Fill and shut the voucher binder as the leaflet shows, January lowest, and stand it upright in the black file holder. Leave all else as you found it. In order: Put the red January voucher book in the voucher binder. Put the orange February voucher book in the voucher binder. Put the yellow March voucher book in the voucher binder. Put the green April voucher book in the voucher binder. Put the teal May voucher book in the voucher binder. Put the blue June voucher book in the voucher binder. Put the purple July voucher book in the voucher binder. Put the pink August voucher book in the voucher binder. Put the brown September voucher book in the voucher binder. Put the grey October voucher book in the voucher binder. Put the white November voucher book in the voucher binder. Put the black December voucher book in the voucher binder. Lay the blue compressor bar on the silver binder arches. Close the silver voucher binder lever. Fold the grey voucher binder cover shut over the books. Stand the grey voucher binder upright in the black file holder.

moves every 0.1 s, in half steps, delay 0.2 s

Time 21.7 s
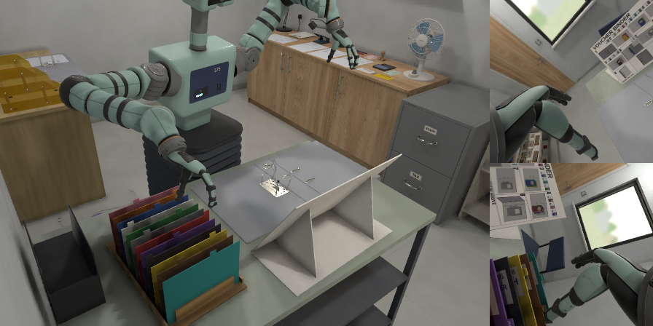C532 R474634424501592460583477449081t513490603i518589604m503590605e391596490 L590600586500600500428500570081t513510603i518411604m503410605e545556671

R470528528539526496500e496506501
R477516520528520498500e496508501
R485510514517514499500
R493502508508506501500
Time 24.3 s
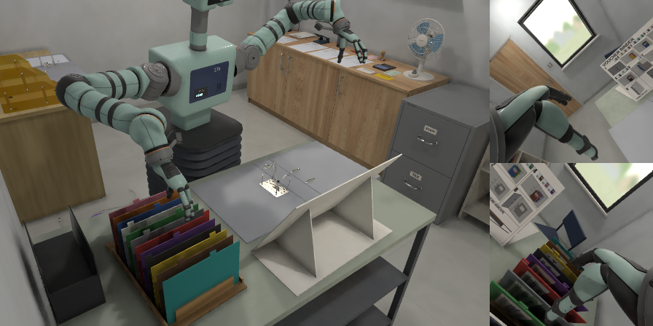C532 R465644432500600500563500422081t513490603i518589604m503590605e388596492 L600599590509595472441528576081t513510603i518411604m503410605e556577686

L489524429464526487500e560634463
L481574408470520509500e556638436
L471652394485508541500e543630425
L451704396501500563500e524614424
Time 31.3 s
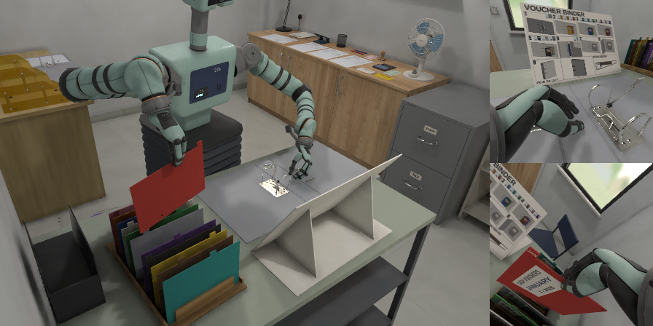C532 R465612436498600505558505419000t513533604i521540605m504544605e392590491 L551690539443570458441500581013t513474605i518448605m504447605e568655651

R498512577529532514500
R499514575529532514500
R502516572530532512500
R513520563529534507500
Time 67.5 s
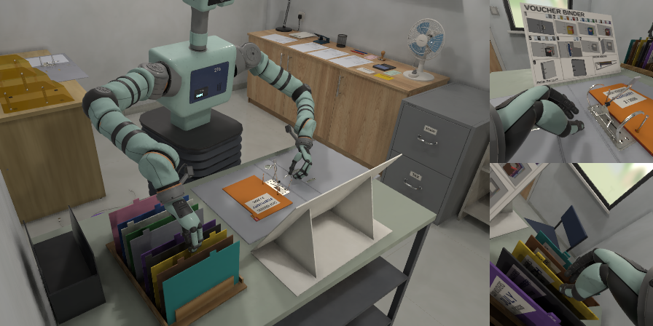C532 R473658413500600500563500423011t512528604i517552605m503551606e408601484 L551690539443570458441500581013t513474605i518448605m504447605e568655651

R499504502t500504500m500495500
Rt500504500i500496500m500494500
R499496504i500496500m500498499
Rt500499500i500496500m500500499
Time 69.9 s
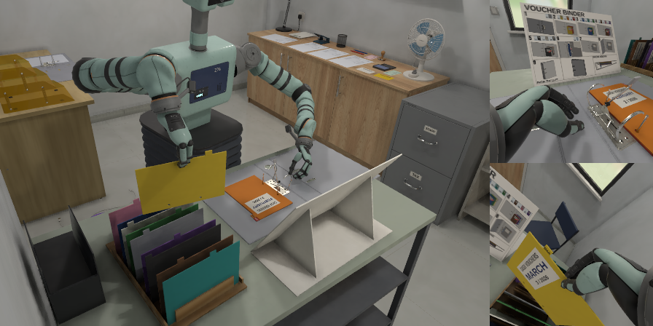C532 R468612434494598517545518413000t513535604i517545604m504543605e403583489 L551690540443570458441500581013t513474605i518448605m504447605e568655651

R485514592528530511500
R494518584529532507500
R511522571528532503500
R524526556529534501500
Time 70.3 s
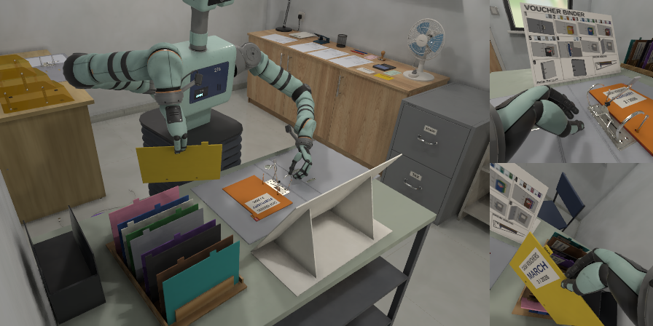C532 R464615455493593537523538410000t513535604i517545604m504543605e396581493 L551690540443570458441500581013t513474605i518448605m504447605e568655651

R530530550528534498500t501518492i500490496m500492495e521492494
R533530546526534498500
R533528546527534496500
R533528548527532496500
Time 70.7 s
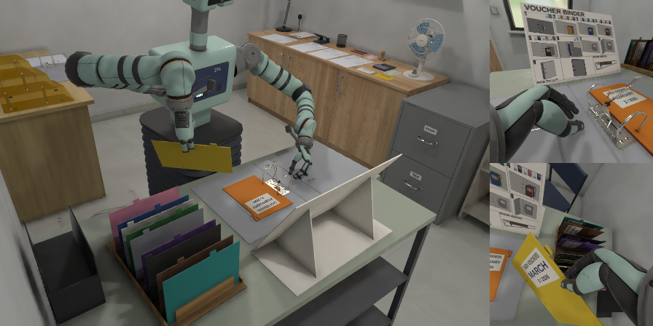C532 R470621468505583556501556417000t513534604i517545605m504543605e398580492 L551690539443570458441500581013t513474605i518448605m504447605e568655651

R531528548527532496500
R532528546525534495500
R532532546525534495500
R532536546525532493500
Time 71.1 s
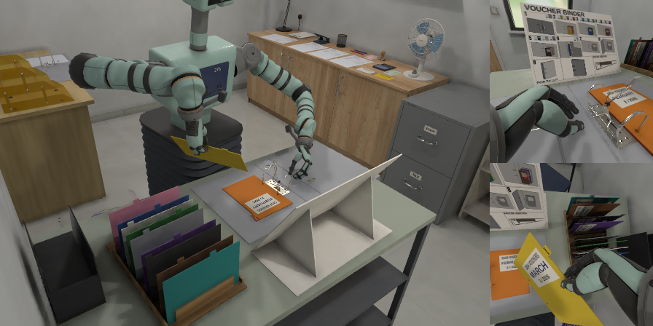C532 R478628478523570568482571432000t513534604i518545605m504543605e401581491 L551690539443570458441500581013t513474605i518448605m504447605e568655651

R532542544525532487500
R530550543524532485500
R531554541523530482500
R531556541523530480500
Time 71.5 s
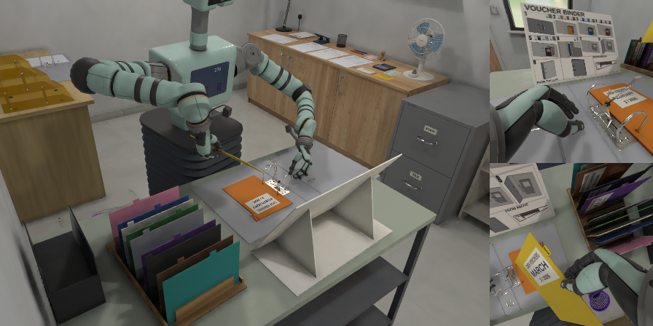C532 R486637488544555571473584453000t513534604i518545605m504543605e401583490 L551690540443570458441500581013t513474605i518448605m504447605e568655651

R531556541523530480500
R531558541521530479500
R530560539519526481500
R526562536516522484500
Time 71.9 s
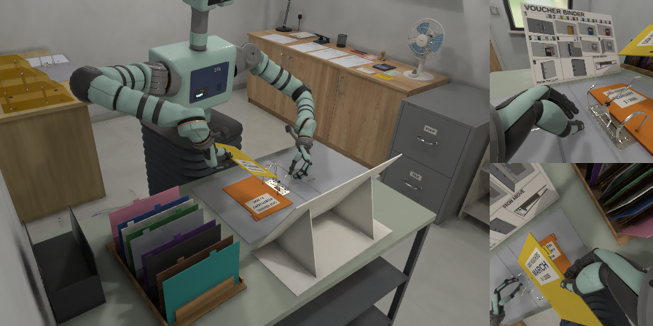C532 R495651498569532565477595477000t514534604i518545605m504543605e400590488 L551690540443570458441500581013t513474605i518448605m504447605e568655651

R521558526510514488500
R515552518
R511546512501502498500e529518488
R508536509
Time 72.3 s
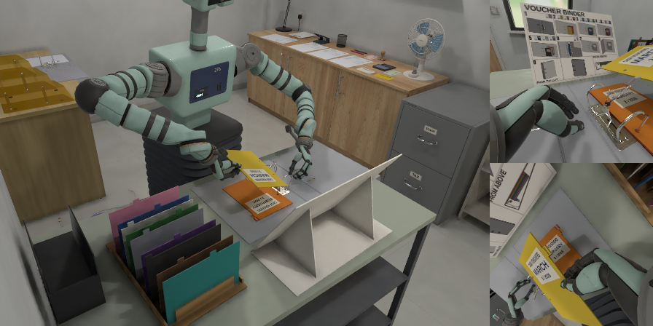C532 R501664504577521560483598487000t514534604i518545605m504543605e405597485 L551690539443570458441500581013t513474605i518448605m504447605e568655651

R505520506
R501506504
hold
hold
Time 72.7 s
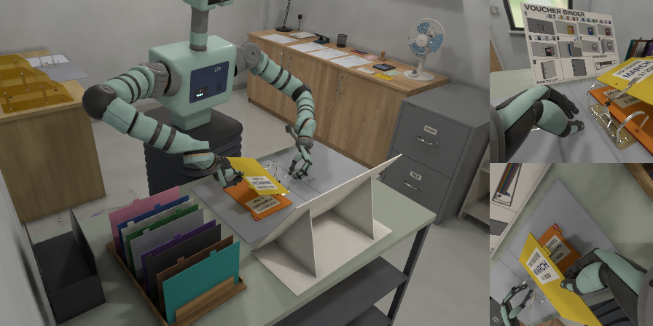C532 R502670504578521559483598488000t514534604i518545605m504543605e408599484 L551690539443570458441500581013t513474605i518448605m504447605e568654651

hold
R501502503495500494500
R503506505493500489500t499518492
R500504506493500489500
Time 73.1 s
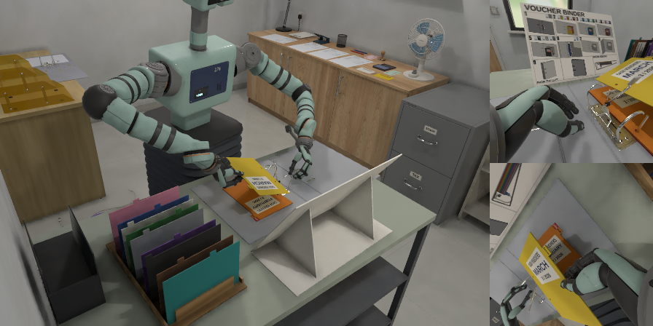C532 R502670505578520559485598486000t514534604i518545605m504543605e408599484 L551690540443570458441500581013t513474605i518448605m504447605e568654651

R501502504495500490500
R501502504
R499500504499500497500
hold
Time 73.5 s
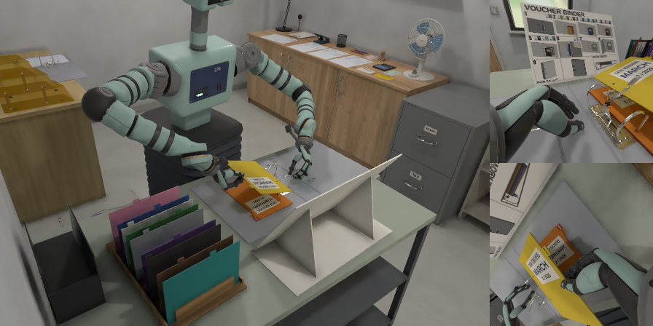C532 R503672505579517558491598483000t513534604i518545605m504543605e407601484 L551690540443570458441500581013t513474605i518448605m504447605e568654651

R499498502
hold
hold
hold
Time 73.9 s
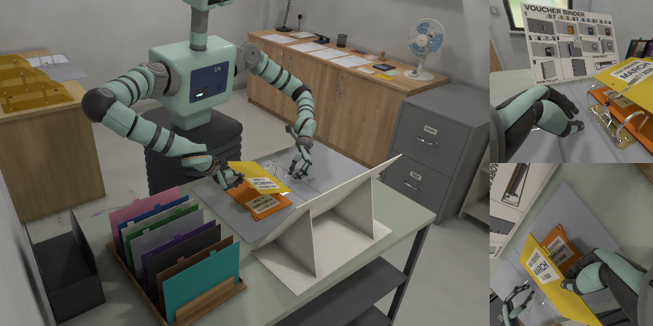C532 R503672505580517558492598482000t513534604i518545605m504543605e407601484 L551690540443570458441500581013t513474605i518448605m504447605e568654651

R503504505501502498500
R505512506
R502516507501500498500
R499516504
R500510500
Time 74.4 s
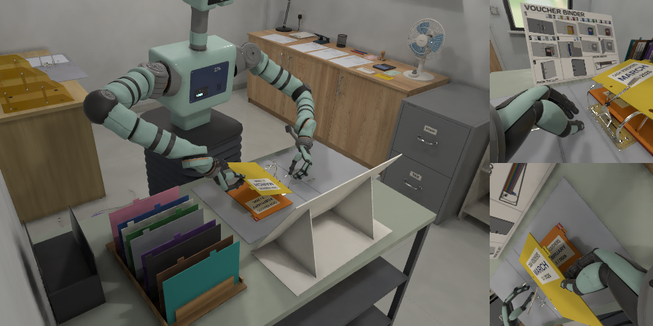C532 R503674506580516558492598483000t513534604i518545605m504543605e408602483 L551690540443570458441500581013t513474605i518448605m504447605e568654651

R501504498
R499502502
R496502505
R499508504497500501500
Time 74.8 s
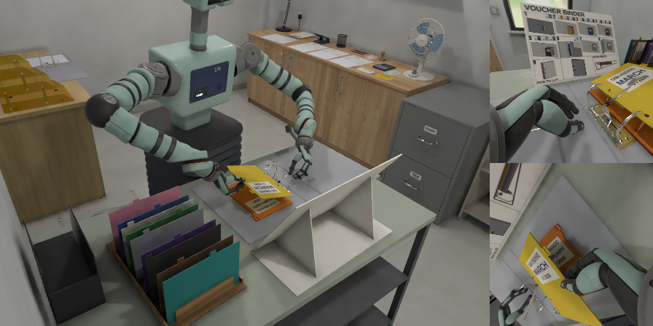C532 R504677506580516558493598483000t513534604i518545605m504543605e409605483 L551690539443570458441500581013t513474605i518448605m504447605e568654651

R499516502497500503500
R501518503496500505500
R503516503496500505500
R501508503497500503500
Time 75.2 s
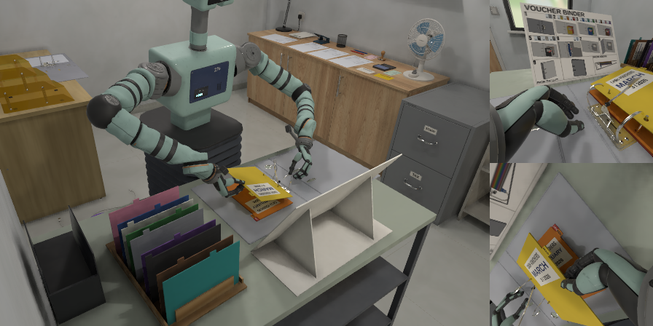C532 R503681506580519558491598481000t513534604i518545605m504543605e411605483 L551690539443570458441500581013t513474605i518448605m504447605e568654651

R499500502
hold
hold
R499506504491500514500t500509497i499495498m500496498
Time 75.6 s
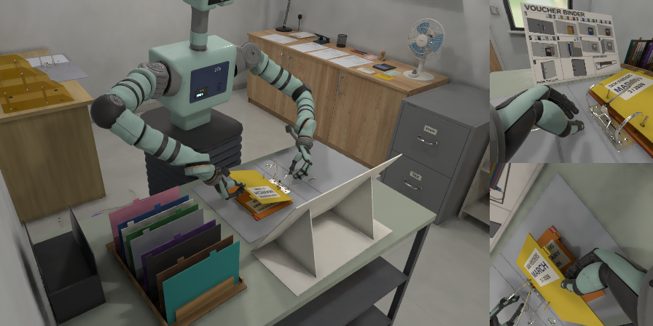C532 R504682506579521557489597480000t513534604i518545605m504543605e413605482 L551690540443570458441500581013t513474605i518448605m504447605e568654651

R501514504482500530500t499500500i500499500m500499500
R499516502479498539500t500499500i500501500m500501500
R499518497478494541500t500499500i500502500m500501500e601442513
R501516496480486538500t500498499i500503499m500502499e582466513
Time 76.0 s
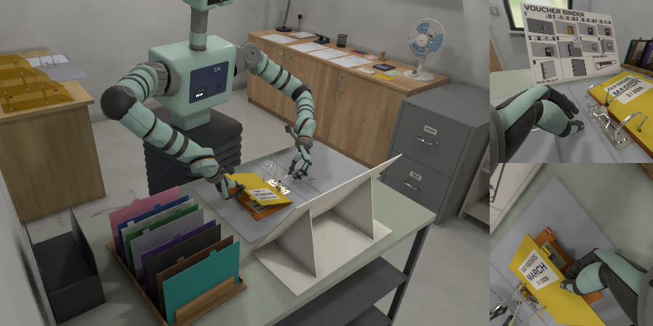C532 R503686506573540555472591470000t513532605i518545605m504544605e425595483 L551690539443570458441500581013t513474605i518448605m504447605e568654651

R501512496484478531500t500498500i500503500m500502500e556488509
R490504493492478518500t500493499i500506500m500507499
R479498487498480508500t500494500m499508500
R476484482495478503500t500496500m499506500
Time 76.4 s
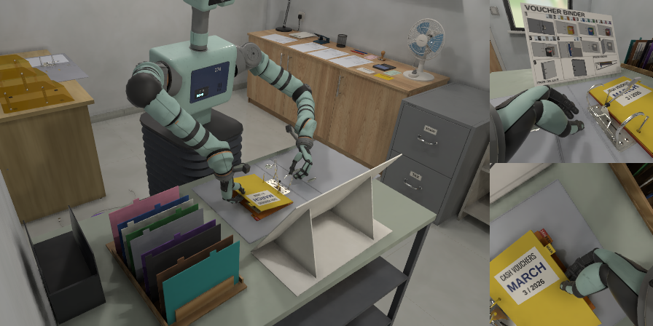C532 R503690505556560557459580456004t513531604i518548605m504547605e437590485 L551690540442570458441500581013t513474605i518448605m504447605e568654651

R481468481490474505500m499502500
R485448481484470510500
R490432480480468510500m500499500
R490424480475468511500
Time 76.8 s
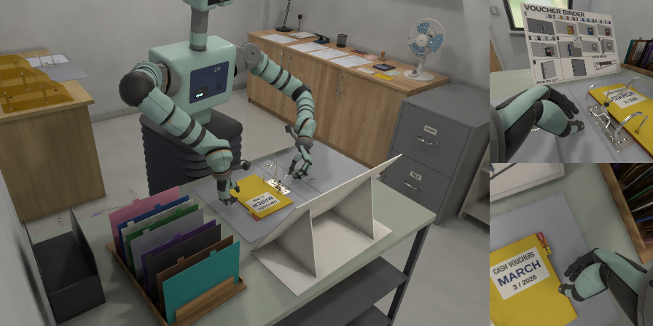C532 R498685501542566563464575445015t513526604i518553605m503553605e433589484 L551690539443570458441500581013t513474605i518448605m504447605e568654651

R488422479475468513500e489456515
R481424473475466511500e474470510
R472426462474466509500
R462430448475468507500
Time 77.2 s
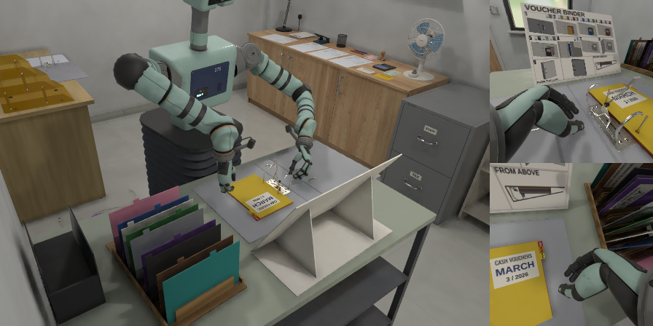C532 R495669495521579557475561425014t513526604i518553605m503553605e430579488 L551690540442570458441500581013t513474605i518448605m504447605e568655651

R452436439476468503500
R447440435477468501500
R445444434478470503500
R446446432476470503500
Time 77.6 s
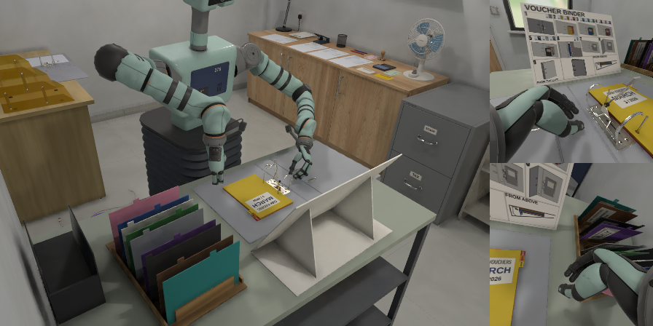C532 R486655483506589545494545411014t513526604i518553605m503552605e418574490 L551690540442570458441500581013t513474605i518448605m504447605e568655651

R447450430477468501500
R444466432478466497500
R443482434478466495500
R445496434479464493500
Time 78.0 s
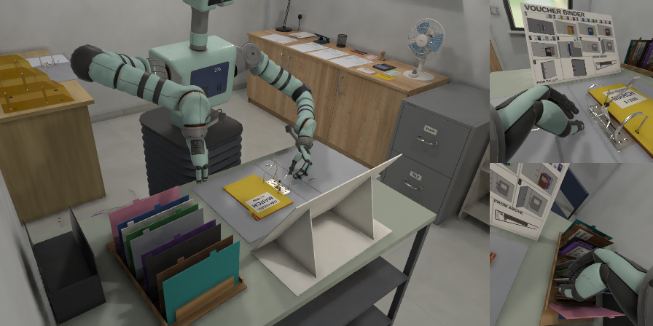C532 R474645466496596529517529406014t513526604i518553605m503552605e402576493 L551690540442570458441500581013t513474605i518448605m504447605e568655651

R447504437480464491500
R446508439480464491500
R448512439480464491500
R454522447481468494500
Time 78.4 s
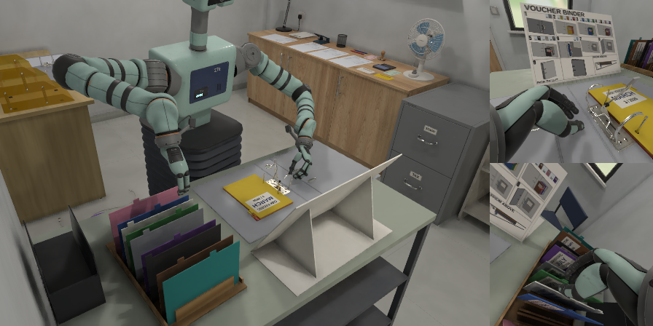C532 R460645449497599511547511412014t513526604i518553605m503552605e384585498 L551690539443570458441500581013t513474605i518448605m504447605e568655651

R463532459485474495500
R480538477492484498500
R494536494
R501522503498500499500
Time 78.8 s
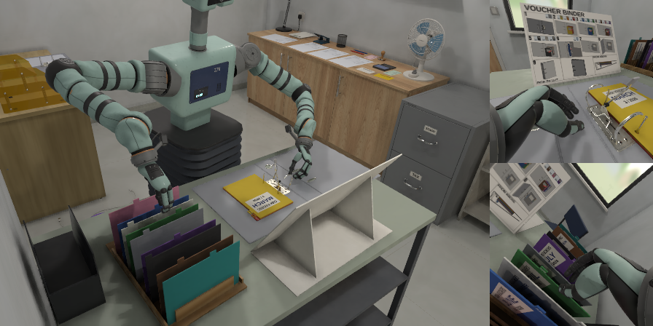C532 R452651439499600501562501422014t513526604i518553605m503552605e380588500 L551690539443570458441500581013t513474605i518448605m504447605e568655651

R501506504
hold
hold
hold
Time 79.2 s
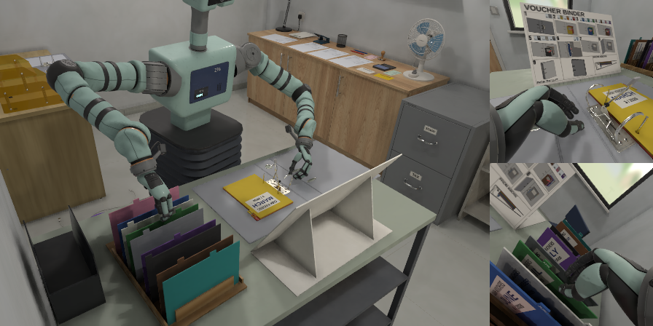C532 R452656439500600500563500422014t513526604i518553605m503552605e381588499 L551690539443570458441500581013t513474605i518448605m504447605e568655651

hold
R502508501t500505500i500497500m500496500
R502520501
R501518503501500498500i500497500m500495500
R499510502t500505500i500496500m500495500
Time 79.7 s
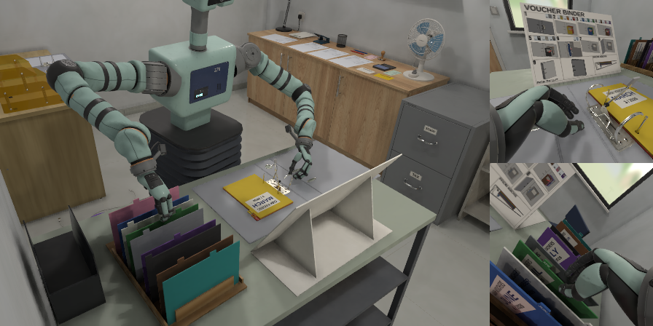C532 R452657439500600500563500422013t513527604i518552605m503552605e382588498 L551690539443570458441500581013t513474605i518448605m504447605e568655651

R499504502m500496500
Rt500504500i500496500m500496500
Rt500502500i500496500m500500501
Rt499500500i500496500m500501500
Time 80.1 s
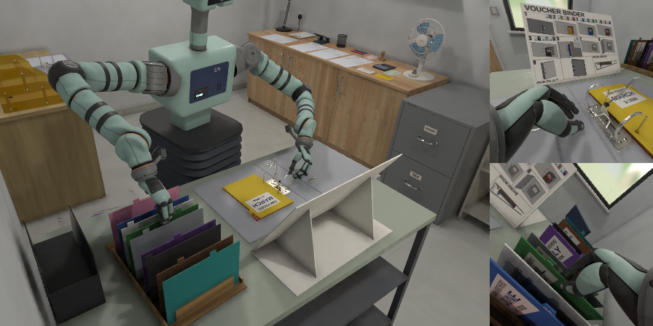C532 R453660439501600500563499423002t513532605i518548605m503546605e383588498 L551690540443570458441500581013t513474605i518448605m504447605e568655651

Ri500496501
Rt500506498i500499499m500497499
R499498504t501514495i499495497m500495498
R499494502t502520492i499491495m500493497
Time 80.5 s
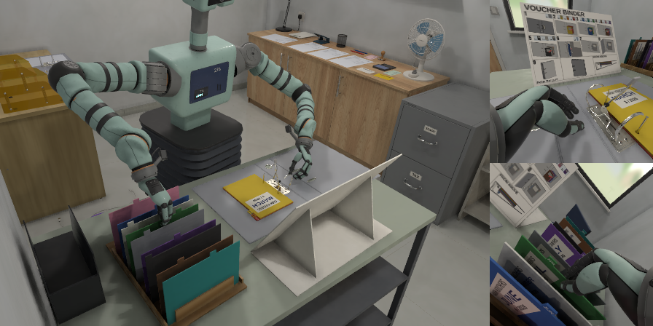C532 R453661438500600500563500423001t513532605i518545606m503546605e383588498 L551690539443570458441500581013t513474605i518448605m504447605e568655651

R499470502t502519492i499489495m501493497
R499442502
R501416504
R501398504m500493496
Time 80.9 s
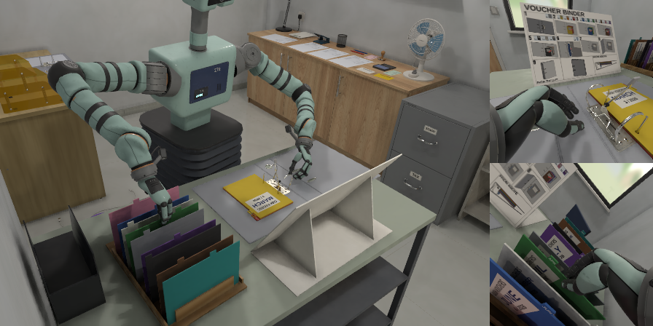C532 R453658438500600500563500423000t513535604i518545605m503545605e382588498 L551690539443570458441500581013t513474605i518448605m504447605e568655651

R499390504
R499388502
R499388502
R501392504
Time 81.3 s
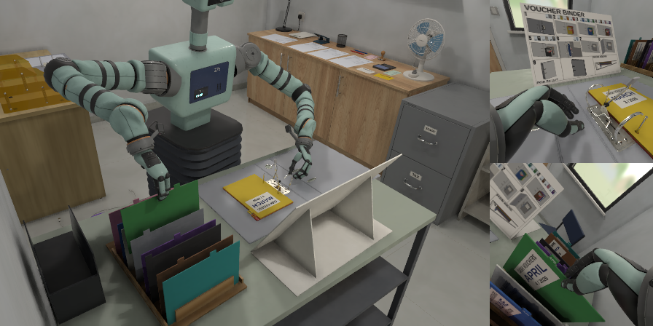C532 R453638439501600500563499422000t513535604i518545605m503544605e379587501 L551690540443570458441500581013t513474605i518448605m504447605e568655651

R504406514505506504500
R509424526512514508500
R513460538520524510500
R516494547525530512500e528476490
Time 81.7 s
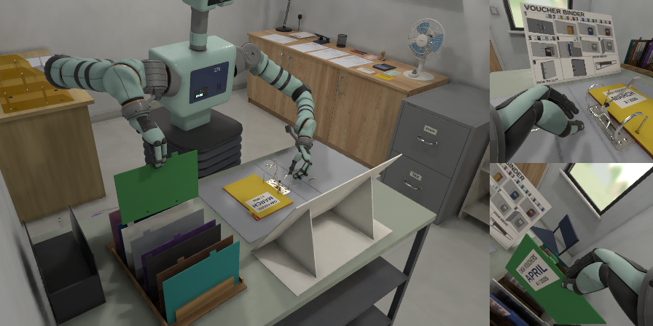C532 R453616440500600502562501421000t513535604i518545605m503544605e380585501 L551690539443570458441500581013t513474605i518448605m504447605e568655651

R515508551527532515500
R515508551527532515500
R517512552527532513500
R518514550528532511500
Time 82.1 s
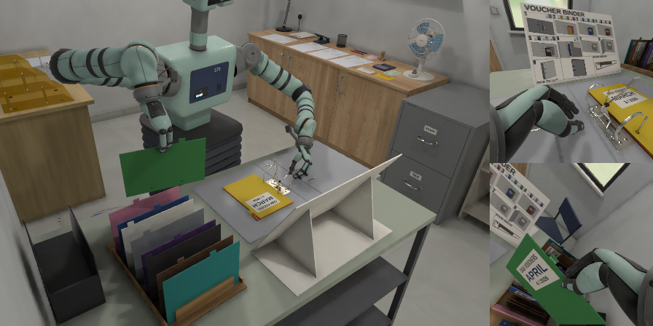C532 R456612449493598520543521412000t513535604i518545605m503544605e386580499 L551690539443570458441500581013t513474605i518448605m504447605e568655651

R525518548527532507500
R531522548527532502500
R535526547528534498500
R538528546528534496500
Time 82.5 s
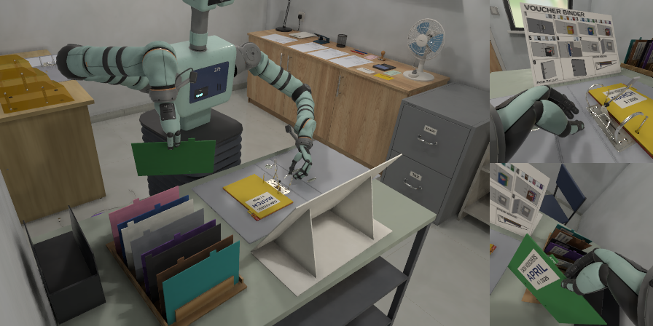C532 R460616461493591541519542411000t513535604i518545605m503544605e392577497 L551690539443570458441500581013t513474605i518448605m504447605e568655651

R538528546527534496500
R536528545527534496500
R536528545527536496500
R538528546525536495500
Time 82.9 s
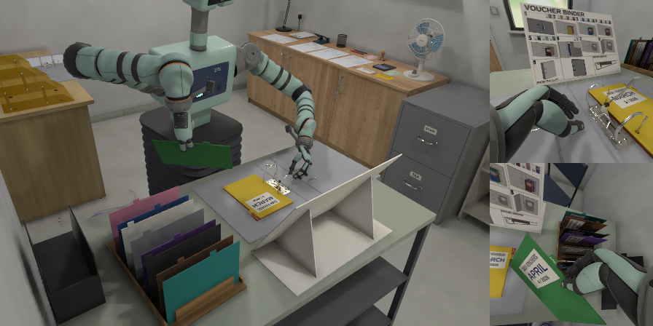C532 R470623473510579561494562422000t513535604i518545605m503544605e398575495 L551690539443570458441500581013t513474605i518448605m504447605e568655651

R537530548525534495500
R535534547527534494500
R536540545526534490500e511506493
R537548543524532485500
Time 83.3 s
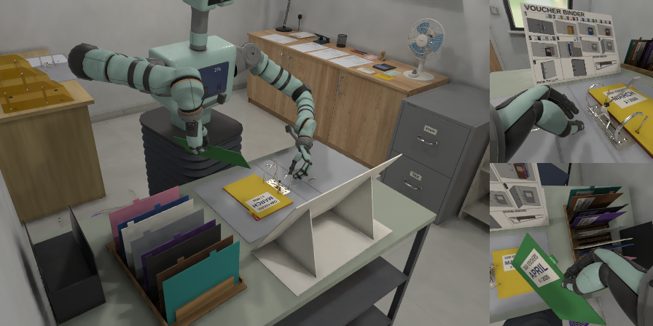C532 R478630482527567569479574437000t513535604i518545605m503544605e401576493 L551690540443570458441500581013t513474605i518448605m504447605e568655651

R537554543523532480500
R535558541523532480500
R535558541524530478500
R535558541522530478500
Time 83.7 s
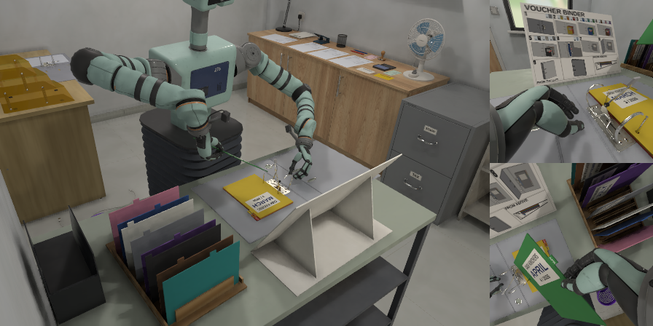C532 R488640492551549571473587459000t513535604i518545605m503544605e402579492 L551690540443570458441500581013t513474605i518448605m504447605e568654651

R533560540519528479500
R532562538518526483500
R524560529512516489500
R517556518504508493500
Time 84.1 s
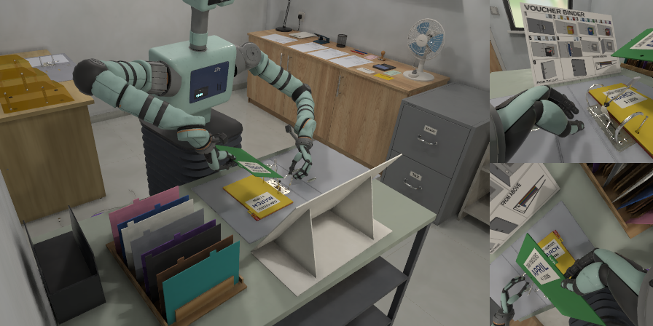C532 R497655501574526562481597483000t513535604i518545605m503544605e405587487 L551690540443570458441500581013t513474605i518448605m504447605e568654651

R513548512e519536485
R510538509e514534488
R505520506e511522493
R501504503
